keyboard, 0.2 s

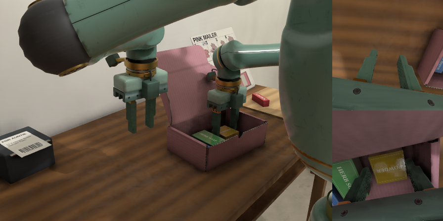R 168 431 909, 0 100 0, 78 0 63, 61. L -57 328 713, -3 100 3, 78 1 62, 36. Base. Camera 463, 0 38 92, 100 0 0

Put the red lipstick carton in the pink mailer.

R> d2 r29 w1
